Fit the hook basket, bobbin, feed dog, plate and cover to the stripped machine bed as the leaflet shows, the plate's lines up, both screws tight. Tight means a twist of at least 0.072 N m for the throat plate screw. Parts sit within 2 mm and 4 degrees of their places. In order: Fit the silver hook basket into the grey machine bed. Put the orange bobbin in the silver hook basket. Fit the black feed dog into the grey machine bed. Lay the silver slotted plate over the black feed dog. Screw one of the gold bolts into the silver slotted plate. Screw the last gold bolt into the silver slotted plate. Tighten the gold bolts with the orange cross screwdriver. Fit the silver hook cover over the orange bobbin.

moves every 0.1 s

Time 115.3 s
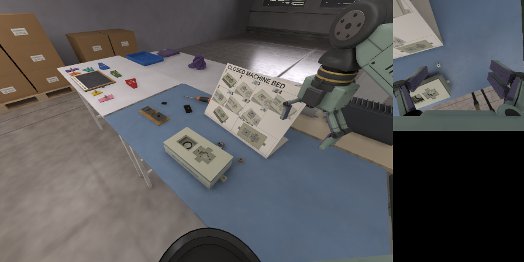C543 R574572327505600498539496408120e585548247 E512542

R500500500500500500460
R498502502502499499460
R494505505505498498460e499497494
R488508510509497496500e497493487
R482512515513495495500e498497486
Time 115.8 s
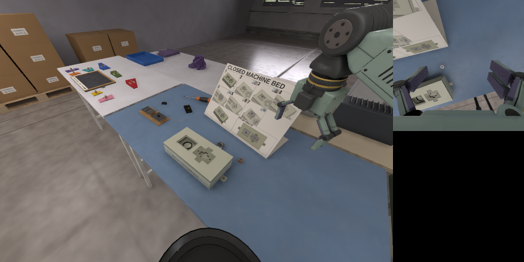C542 R570575330509599507542503409119e585547245 E512542

R476517520517493493500
R472521525521492490460
R467523528520491490460e509524504
R463525530516490491460e507519516
R461527531508490494460e503508530
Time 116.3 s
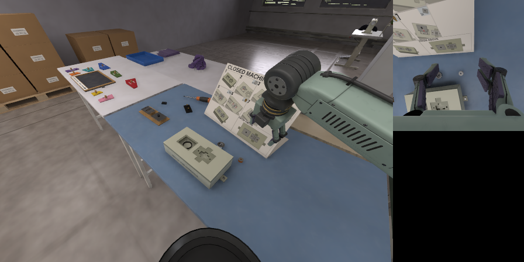C542 R555585342521590538556521420084e587555245 E512542

R460527530499491498460e499499542
R460527529490491502500e494496555
R462527527482491506500e489498562
R464527525478491509500
R468524522478492509500
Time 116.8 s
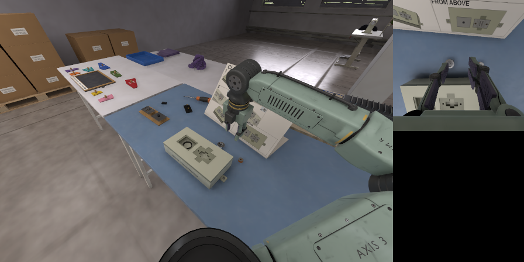C543 R533601358508598517569506428044e583554274 E512542

R474525518482493508500e484507546
R482526512488495506500e488505529
R491522506494498503500e494507516
R496517503497499502500e499508507
R499511501
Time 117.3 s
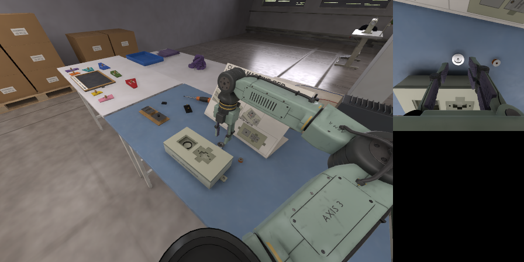C543 R526612363500600499573500432044e578558289 E512542

R500507500
R500504500
hold
hold
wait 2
R500505500
